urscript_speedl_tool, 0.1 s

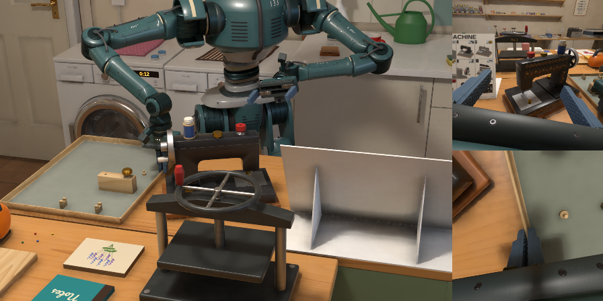R -215 863 1762, 0 100 0, -96 0 29, 4. L 109 659 1799, -37 6 -93, -90 21 38, 110. Base. Camera 888, -1 42 91, 100 3 0

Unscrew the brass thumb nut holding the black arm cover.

speedl(in_tool([0.000, 0.000, 0.000, 0.00, 0.00, 0.00]), a=5) # right
rq_move(208) # right
speedl(in_tool([0.000, 0.000, 0.000, 0.00, 0.00, 0.00]), a=5) # left
rq_move(1) # left
set_base([0.000, 0.000, 0.00])
